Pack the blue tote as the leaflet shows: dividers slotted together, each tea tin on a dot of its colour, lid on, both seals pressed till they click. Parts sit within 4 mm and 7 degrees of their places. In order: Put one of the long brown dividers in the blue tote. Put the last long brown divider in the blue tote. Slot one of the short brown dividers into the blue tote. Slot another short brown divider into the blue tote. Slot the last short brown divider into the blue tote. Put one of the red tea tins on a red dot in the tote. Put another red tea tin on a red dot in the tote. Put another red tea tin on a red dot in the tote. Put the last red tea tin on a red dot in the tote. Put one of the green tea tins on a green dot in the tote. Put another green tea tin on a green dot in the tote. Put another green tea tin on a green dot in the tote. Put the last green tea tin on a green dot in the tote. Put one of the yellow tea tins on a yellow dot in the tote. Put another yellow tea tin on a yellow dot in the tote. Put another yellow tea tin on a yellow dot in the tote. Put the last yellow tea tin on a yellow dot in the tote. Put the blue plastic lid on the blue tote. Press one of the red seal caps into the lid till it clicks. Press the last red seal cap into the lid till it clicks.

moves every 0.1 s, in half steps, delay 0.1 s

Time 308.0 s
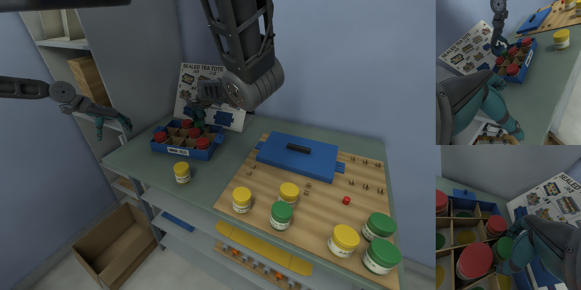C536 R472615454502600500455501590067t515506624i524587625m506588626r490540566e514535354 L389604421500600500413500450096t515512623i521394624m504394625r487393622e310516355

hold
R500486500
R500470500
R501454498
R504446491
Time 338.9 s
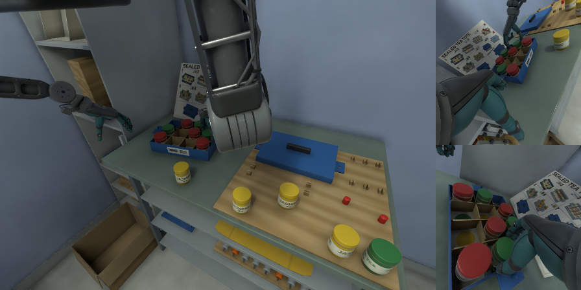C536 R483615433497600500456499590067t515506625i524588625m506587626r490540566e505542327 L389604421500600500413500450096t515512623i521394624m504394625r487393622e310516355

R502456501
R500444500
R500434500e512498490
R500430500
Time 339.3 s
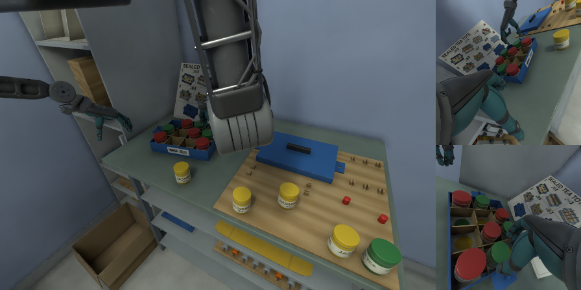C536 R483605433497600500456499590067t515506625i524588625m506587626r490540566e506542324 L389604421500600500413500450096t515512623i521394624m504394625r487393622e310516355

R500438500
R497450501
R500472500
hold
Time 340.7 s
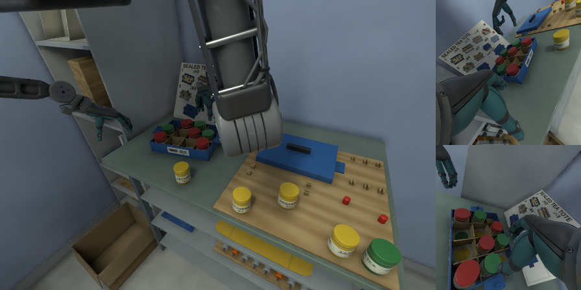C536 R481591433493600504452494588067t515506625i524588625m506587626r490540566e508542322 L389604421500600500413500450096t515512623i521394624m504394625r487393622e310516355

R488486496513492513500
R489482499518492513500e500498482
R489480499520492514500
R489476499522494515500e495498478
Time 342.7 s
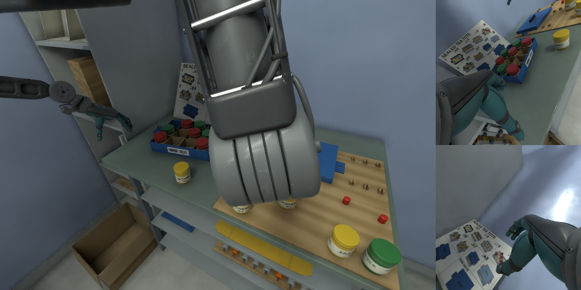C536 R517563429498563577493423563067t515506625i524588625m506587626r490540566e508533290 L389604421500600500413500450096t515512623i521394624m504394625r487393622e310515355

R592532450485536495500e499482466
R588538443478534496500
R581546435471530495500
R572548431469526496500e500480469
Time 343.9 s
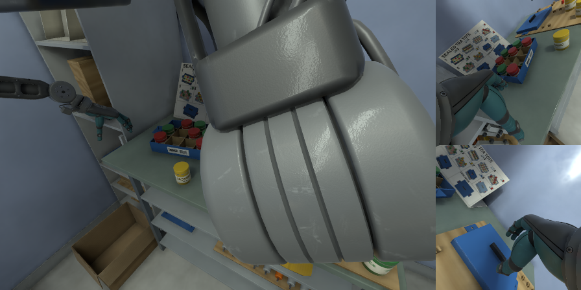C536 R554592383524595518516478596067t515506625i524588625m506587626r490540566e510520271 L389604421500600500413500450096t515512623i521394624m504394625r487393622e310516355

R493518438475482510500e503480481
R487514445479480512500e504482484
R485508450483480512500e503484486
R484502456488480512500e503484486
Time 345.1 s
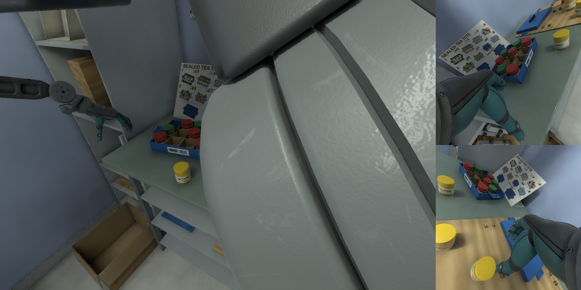C536 R545594357502600500478501598067t515506625i524588625m506587626r490540566e511510263 L389604421500600500413500450096t515512623i521394624m504394625r487393622e310515355

R495496493501494503500
R497498496501496503500e498500499
hold
hold
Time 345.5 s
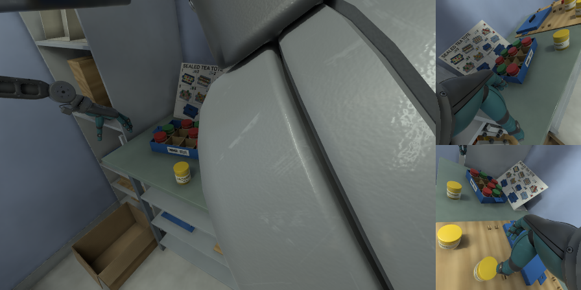C536 R544593356500600500474500597067t515506625i524588625m506587626r490540566e511510263 L389604421500600500413500450096t515512623i521394624m504394625r487393622e310516355

hold
R509502491
R520504478
R529506465
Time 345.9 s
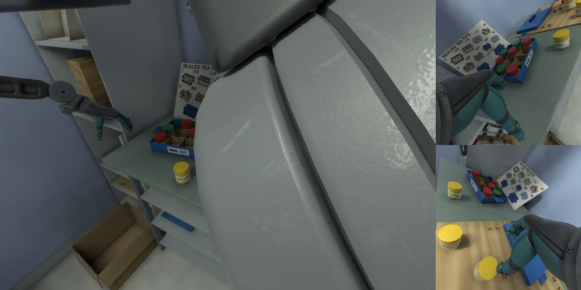C536 R545594355500600500474500597067t515506625i524588625m506587626r490540566e512509262 L389604421500600500413500450096t515512623i521394624m504394625r487393622e310516355

R534508454m500501500e489498495
R544512444e472514502
R551514434t500499500i500501500e470520505
R556516427m500501500
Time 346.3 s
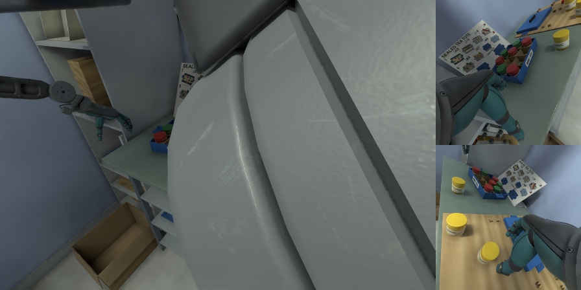C536 R553596344500600500474500597067t515506625i524588625m506588626r490540566e507511262 L389604421500600500413500450096t515512623i521394624m504394625r487393622e310516355

R561516423i500501500
R562516424
R562514426t500499500i500501500m500501500
R562514426
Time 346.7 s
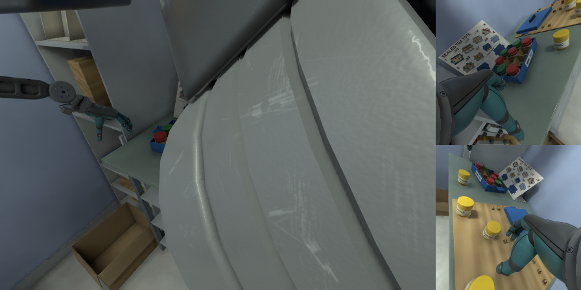C536 R566599328500600500474500597069t515505625i524589625m506589626r490540566e510510263 L389604421500600500413500450096t515512623i521394624m504394625r487393622e310516355

R560514425t500499500i500501500m500501500
R555514429
R552514436
R543516445
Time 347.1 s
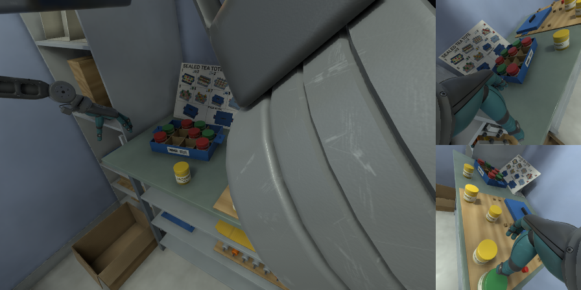C536 R578602312500600500474499597070t515504625i524589625m506589626r490540566e516511266 L389604421500600500413500450096t515512623i521394624m504394625r487393622e310516355

R532520458
R519524476
R507524490
R501516498
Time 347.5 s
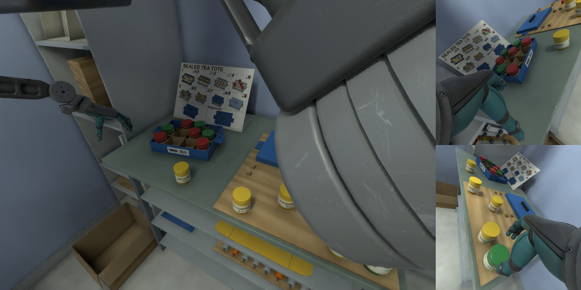C536 R584607305500600500474500597070t515504625i524589625m506590626r490540566e520513269 L389604421500600500413500450096t515512623i521394624m504394625r487393622e310516355

hold
hold
hold
R500510500
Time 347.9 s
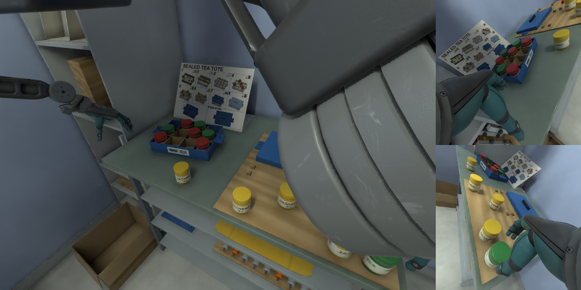C536 R585608305500600500474500597070t515504625i524589625m506590626r490540566e520513269 L389604421500600500413500450096t515512623i521394624m504394625r487393622e310516355

R500520500t500499500
R500524500t500504500i499498500m500497500r500500499
R500522500t500502500i500498500m500498500r499500500
R500518500t500503500i500498500m500498500r500500499
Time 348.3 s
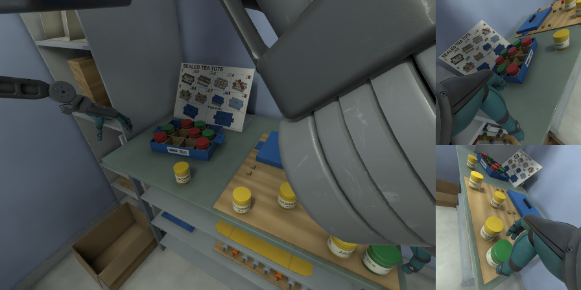C536 R585612305500600500474500597067t515506625i524588625m506588626r490540566e521516272 L389604421500600500413500450096t515512623i521394624m504394625r487393622e310516355

R500514500t500499500i501500500r500500501
R500508500i499500500
Rt500499500i499500500
Rm500501500
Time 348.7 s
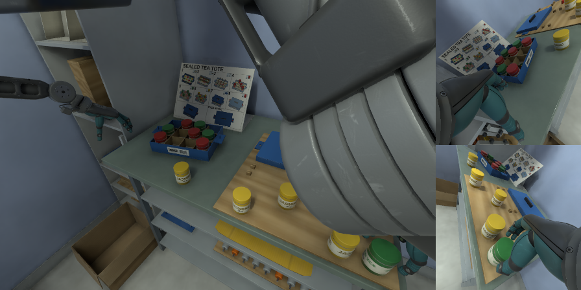C536 R585614305500600500474500597067t515506625i523588625m506587626r490540566e522517273 L389604421500600500413500450096t515512623i521394624m504394625r487393622e310516355

Rt500503500i500495500m500495500
hold
Rm500495500
Rt500503500i501495500m500495500
Rt500503500m500495500
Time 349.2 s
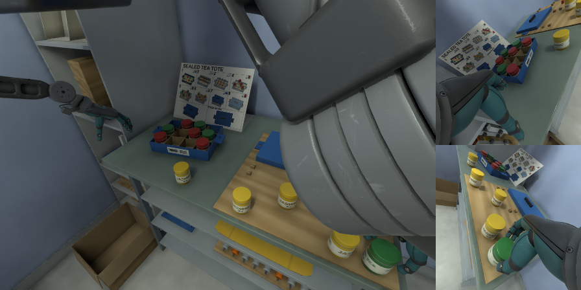C536 R585614305500600500474500597058t515509625i523582625m506582626r490540566e522516273 L389604421500600500413500450096t515512623i521394624m504394625r487393622e310516355

Rt500503500i500495500m500495500
Rt500503500i500495500m500494500
Rt500504500i500495500m500494500
Rt500499500i500495500m500494500
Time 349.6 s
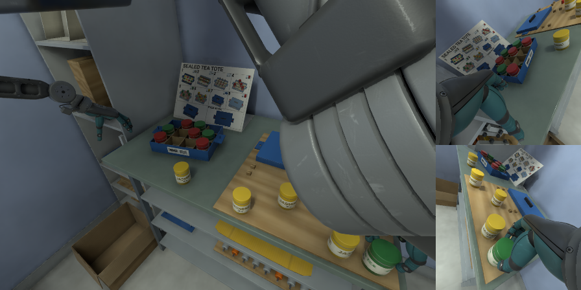C536 R585614305500600500474500597050t515511625i524576626m506575626r490540566e522516273 L389604421500600500413500450096t515512623i521394624m504394625r487393622e310516355

Rt500504500i500499500m500499499r500500499
Rt500510499i499497499m500497498r500500497
Rt501517498i499496499m500496498
Ri499494499m500494498r500500497
R500500500t501516498i499491499m500491498r500500497
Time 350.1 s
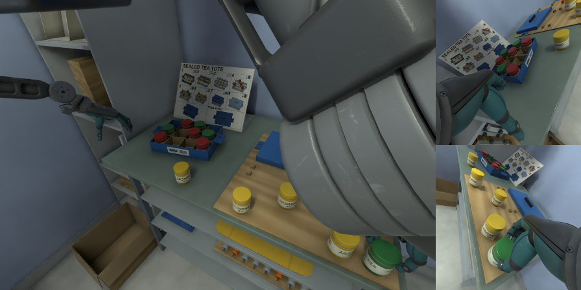C536 R584614305500600500474500597048t515513624i524576625m506575625r490540563e522517273 L389604421500600500413500450096t515512623i521394624m504394625r487393622e310516355

hold
Rr500500497
Rr500500497
R500492500
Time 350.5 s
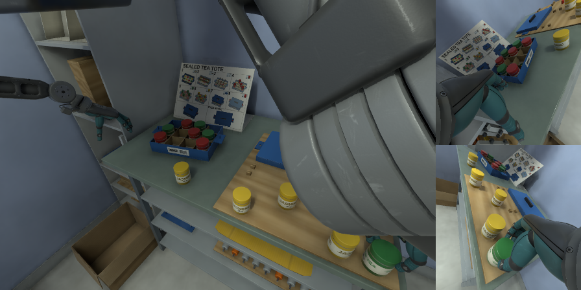C536 R585614305500600500474500597047t515513624i524576625m506575625r490540560e522517273 L389604421500600500413500450096t515512623i521394624m504394625r487393622e310516355

R500478500m500492498r500501497
R501462498
R501444498
R499430502r500501499e486462462
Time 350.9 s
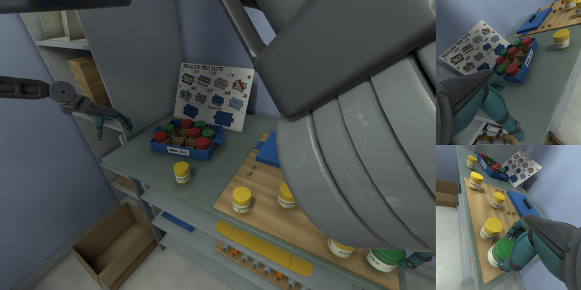C536 R584607305500600500474500597047t515513624i524576625m506575625r490541557e520513269 L389604421500600500413500450096t515512623i521394624m504394625r487393622e310516355

R496418504
R479432519500498500500e462484472
R453464541e441520493
R433490558502498501500e436532504
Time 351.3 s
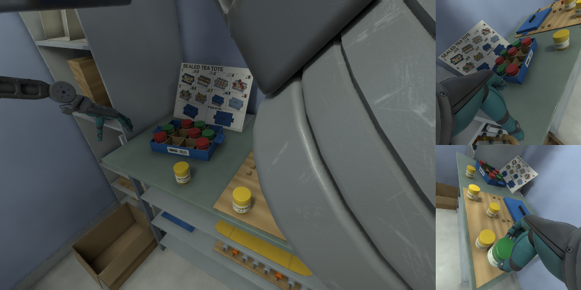C536 R580593309500600499474501596047t515513624i524576625m506575625r490542556e512510263 L389604421500600500413500450096t515512623i521394624m504394625r487393622e310516355

R431498562502498501500
R434498561500496500500
R432500560
R430502561500496500500
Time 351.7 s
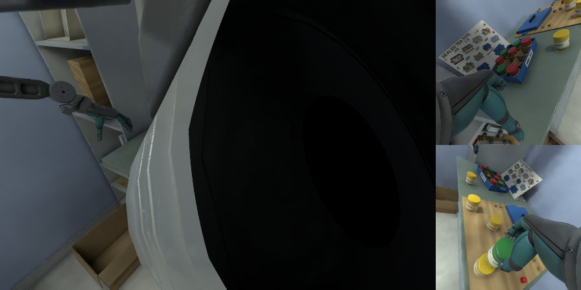C536 R565593322500600499472501596047t515513624i524576625m506575625r490542556e501512263 L389604421500600500413500450096t515512623i521394624m504394625r487393622e310516355

R431500562
R433500563502498501500e478498496
R431500562502498501500
R430498561502496501500
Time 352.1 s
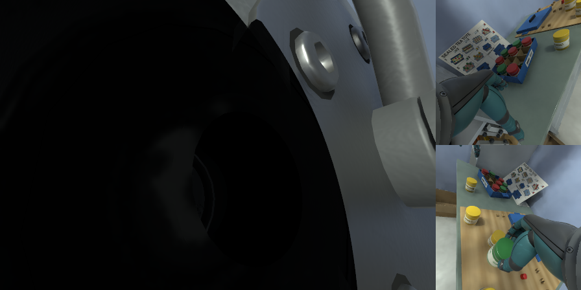C536 R550593335501600499470501595047t515513624i524576625m506575625r490542556e496513262 L389604421500600500413500450096t515512623i521394624m504394625r487393622e310516355

R430498561
R431498562500498500500
R430500561500496500500
R431500562e496506507
